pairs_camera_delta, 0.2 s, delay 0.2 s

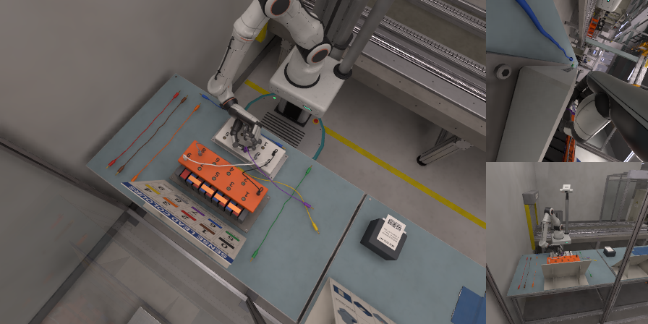R 11 -45 1144, -9 100 -3, 99 9 6, 0, tips 23 52 154, 26 78 157, 9 64 89, -14 61 79, -32 60 72. Base. Camera 1113, 5 -35 -94

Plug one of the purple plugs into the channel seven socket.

position x=+0 y=+0 z=+1 rotation rx=-0.1 ry=-0.1 rz=+0.0 grip=+3 thumb thumb_x=+0 thumb_y=-4 thumb_z=+0 index index_x=-1 index_y=+3 index_z=+0 middle middle_x=+0 middle_y=+0 middle_z=+0 ring ring_x=+0 ring_y=+0 ring_z=+0 little little_x=+1 little_y=+0 little_z=+0 | base forward=+0 left=+0 turn_left=+0.0
